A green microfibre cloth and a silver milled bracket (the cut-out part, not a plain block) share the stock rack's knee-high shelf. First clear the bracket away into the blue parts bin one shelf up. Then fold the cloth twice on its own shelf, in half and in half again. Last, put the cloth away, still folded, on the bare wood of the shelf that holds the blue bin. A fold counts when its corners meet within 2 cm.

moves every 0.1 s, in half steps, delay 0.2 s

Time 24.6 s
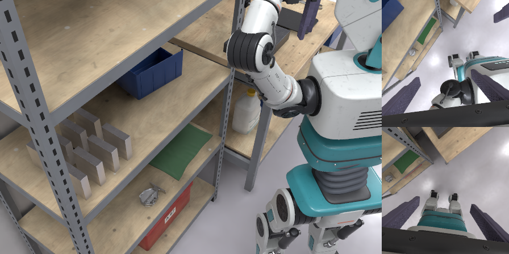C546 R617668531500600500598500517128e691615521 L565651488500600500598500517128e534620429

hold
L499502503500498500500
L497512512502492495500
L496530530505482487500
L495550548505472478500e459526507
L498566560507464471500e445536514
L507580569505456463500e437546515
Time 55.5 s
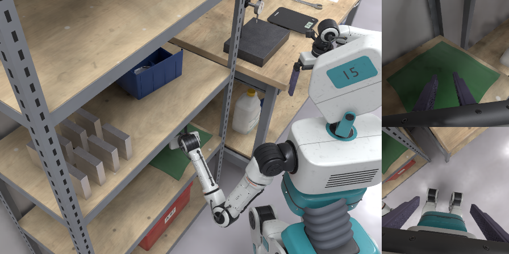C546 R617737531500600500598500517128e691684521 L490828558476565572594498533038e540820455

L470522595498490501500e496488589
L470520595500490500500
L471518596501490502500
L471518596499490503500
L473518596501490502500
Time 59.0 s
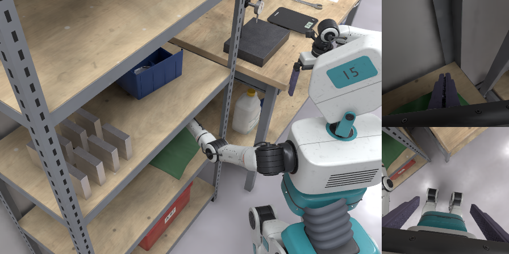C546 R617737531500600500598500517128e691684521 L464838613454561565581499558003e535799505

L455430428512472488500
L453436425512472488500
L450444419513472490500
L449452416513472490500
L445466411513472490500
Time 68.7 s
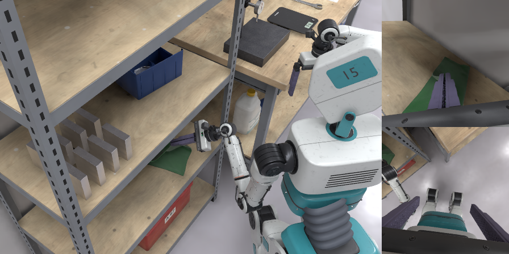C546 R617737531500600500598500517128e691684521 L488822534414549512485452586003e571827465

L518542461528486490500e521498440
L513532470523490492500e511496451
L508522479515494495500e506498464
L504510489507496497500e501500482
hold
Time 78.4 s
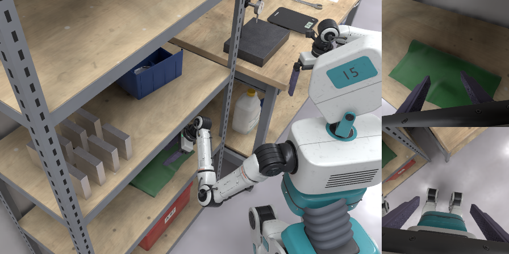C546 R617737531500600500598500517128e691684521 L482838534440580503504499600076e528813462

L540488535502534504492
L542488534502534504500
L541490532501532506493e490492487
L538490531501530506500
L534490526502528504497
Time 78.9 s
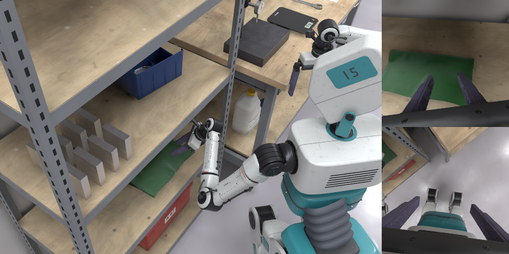C546 R617737531500600500598500517128e691684521 L493835544440577523535499594053e527812459

L527494521501522502500
L517496514501514502500
L508498507501506502500
hold
hold
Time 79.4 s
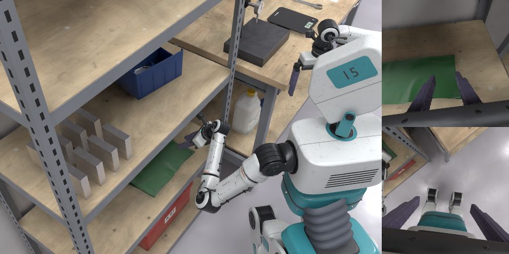C546 R617737531500600500598500517128e691684521 L500833549443574535553500585050e525811457

L492516517501502506500
L482534534499504513500
L477546546499504518500
L477548547501504517500
L485544535501504513500
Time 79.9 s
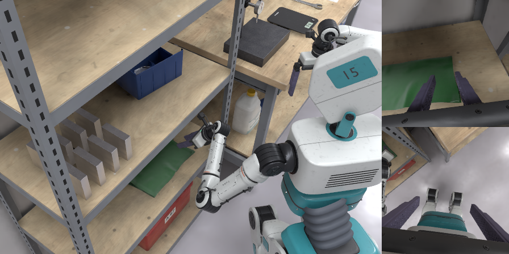C546 R617737531500600500598500517128e691684521 L498838554439571536554504584050e526812460

L492536521501502506500
L497530508
L500526500501500502481
L496516491499500503500
L489504485496500502463
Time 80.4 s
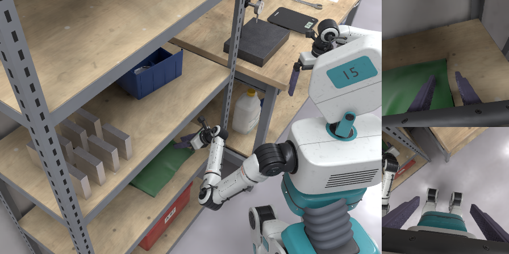C546 R617737531500600500598500517128e691684521 L495848561434565537555509583050e529814462

L487500482495500502500
L488500483493500503460
L491500484493500503490
L492502488495500502495e489492494
L494502492
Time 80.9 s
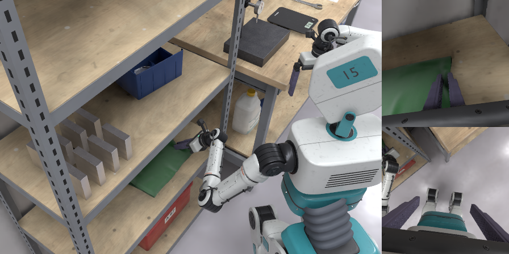C546 R617737531500600500598500517128e691684521 L492849557432565534555514582007e528813460

L498498495500500500495
L496480495508500494493
L491456491515500489494
L486430478518500485500
L479416468519498483500
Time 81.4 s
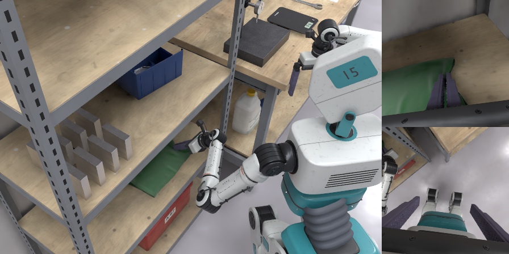C546 R617737531500600500598500517128e691684521 L491846555433565536555511583006e525811456

L471414456515498484500
L465420448511498486490
L458436436513498485500
L452452427519498483500
L449468420523498483500
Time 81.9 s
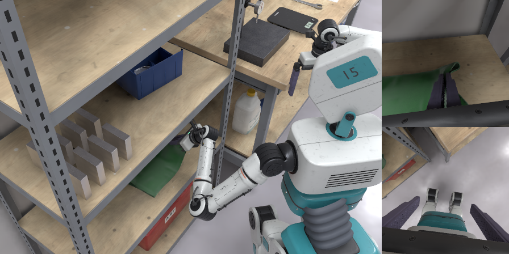C546 R617737531500600500598500517128e691684521 L484824544442568545555491583006e519803440

L445480417527496481500
L445498417529494482500
L448514418532494483500
L451528426535496484500
L456538432535496484500
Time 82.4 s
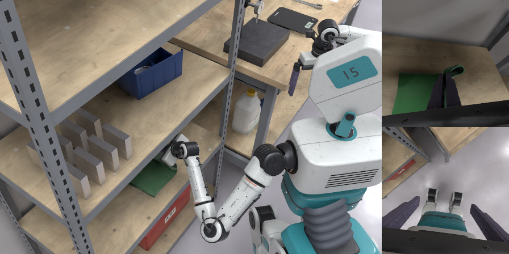C546 R617737531500600500598500517128e691684521 L471820522453565560549463579005e536804417

L464548444533494485500
L471552456529494487500
L481544467522496490500
L488530479516496493500
L494514492
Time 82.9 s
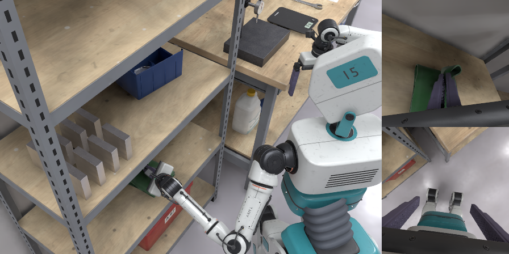C546 R617737531500600500598500517128e691684521 L461831506458550575540435565005e550806410

hold
L500500500
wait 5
L500498500502500499500
L499504498504500498500
L495516494506500495500
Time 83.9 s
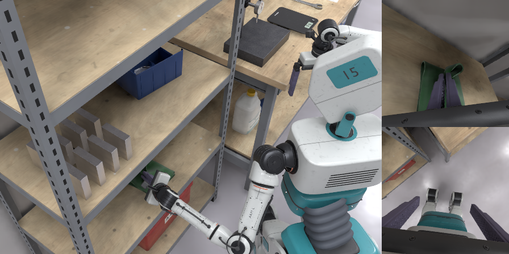C546 R617737531500600500598500517128e691684521 L460834504458547577538431562005e551807411

L493526490510500493500
L493528490513498494500
L493528490513498494500
L492526488510498493500
L494520492506498495500
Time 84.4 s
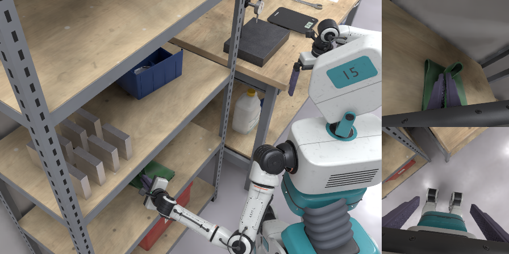C546 R617737531500600500598500517128e691684521 L458839502459543581534425557005e553810414

L498510496
L499504498502500499500
hold
hold
hold
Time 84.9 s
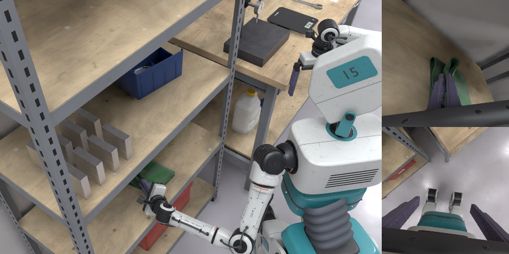C546 R617737531500600500598500517128e691684521 L457843500460540582532422554005e553812415

L503494503500500500519
L503488503
L495482489
L484474474500500500517
L479468468498502501500
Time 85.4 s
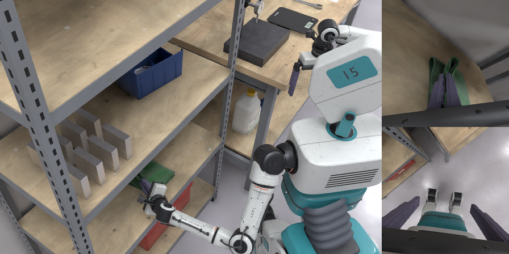C546 R617737531500600500598500517128e691684521 L457841500460541582532422554019e553811414

L482466469493502503506
L494474483484502509500
L509480500475504513507
L518484510470506516500
L520484511468506517507
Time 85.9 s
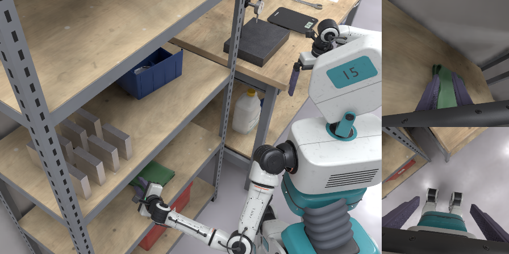C546 R617737531500600500598500517128e691684521 L454834494459546579536429560038e550804408

L522484514468506517500
L523486516467506515506
L526490523465506516500
L533494534465506516506
L542500545465504516500
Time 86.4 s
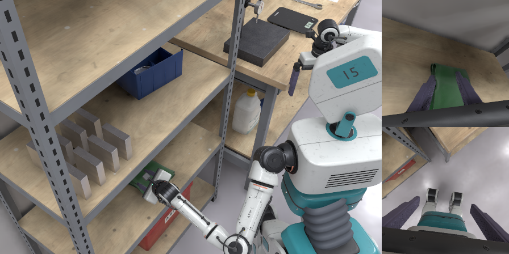C546 R617737531500600500598500517128e691684521 L460829497455562564549457576051e544797404

L549504555465502516505
L549506561467502515500
L546506558471502513500
L537504543478502510500
L525502531485502507500
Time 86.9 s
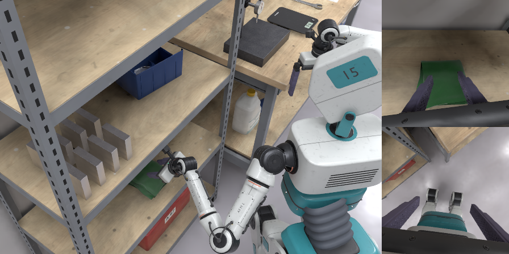C546 R617737531500600500598500517128e691684521 L472830512447572544555490583062e531799415

L514502516492500501500
hold
L500500500
hold
L499502503501500502500
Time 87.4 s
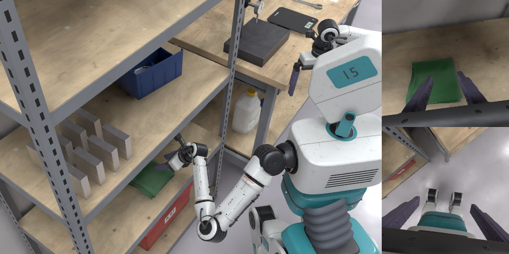C546 R617737531500600500598500517128e691684521 L477830517444574537555500583062e526799420

L493516519498500510500e490500511
L487532534496500515500
L483540545496500520500
L483542545496500521500
L487538534497500517500
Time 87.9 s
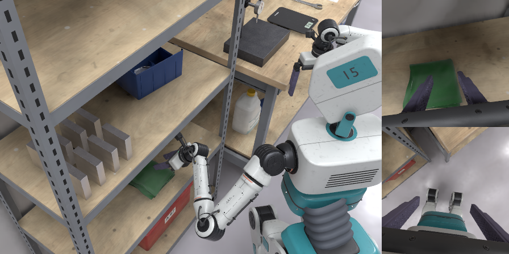C546 R617737531500600500598500517128e691684521 L475835522438571535555506583062e523800426

L493534519497500508500
L499532507499500503500
L501530502
L500528500
L499524498500500500477e503500497
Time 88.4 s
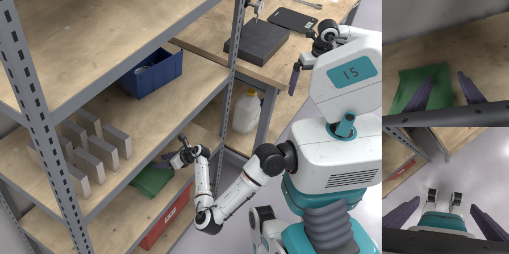C546 R617737531500600500598500517128e691684521 L472845528431565533553514583062e525805431

L494514492495500504500
L487506482490500507460
L485502476488500508460
L484500474486500508460
L489498481487500506490
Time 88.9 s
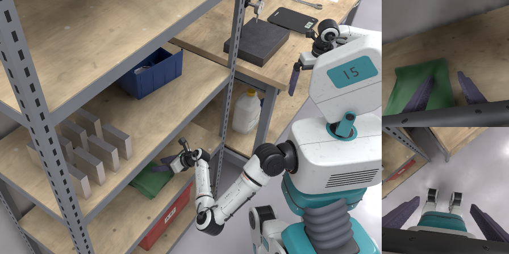C546 R617737531500600500598500517128e691684521 L470848526429563530553520582043e524804430

L491500484489500505490
L493500490495500502490
L498498495498500501492
L496478495496500502490
L494454492495500502494
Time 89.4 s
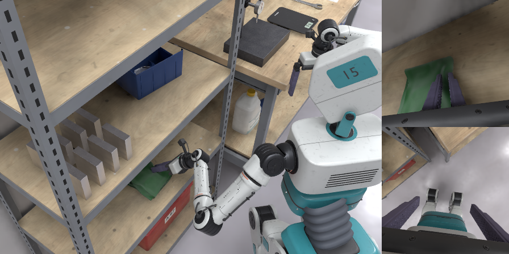C546 R617737531500600500598500517128e691684521 L468848522426562525552529580015e523802430

L487432482490500507494
L481416473485500511493e469464494
L476410467482500513493e466458493
L474412461481500515493e471458493
L473420460481498515495
